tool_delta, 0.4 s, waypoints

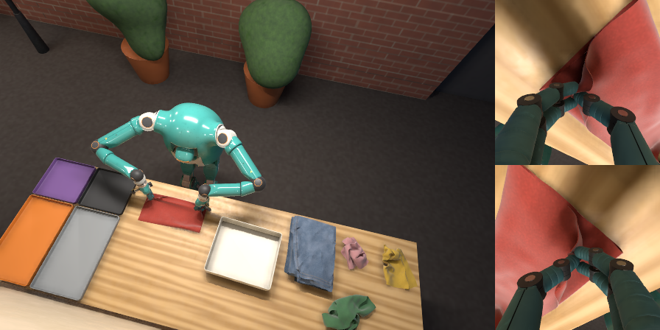R -527 1642 652, 12 98 -18, -49 21 85, 0, tips 0 -6 145, 12 4 147, -12 5 147. L -209 1641 584, -19 98 -11, -81 -22 -54, 0, tips 0 4 145, 12 -6 145, -12 -7 147. Base. Camera 2483, 5 87 48, 100 -5 0

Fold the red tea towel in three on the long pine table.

R497505506496500500500t500524485i500480489m500479489 L498497507504500500500t500476484i500517491m500522488 B500500500
